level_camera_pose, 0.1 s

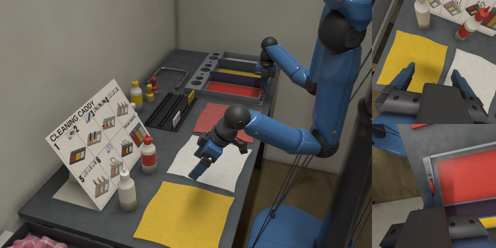R 388 830 1560, 0 100 0, -94 0 33, 4. L 34 729 853, -49 86 9, 19 0 98, 94. Base. Camera 1708, 0 56 83, 100 0 0
R597708640500600500406500533004 L509682463451586509519500598094 B500500500

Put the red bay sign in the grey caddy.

R597708640500600500406500533028 L508682463
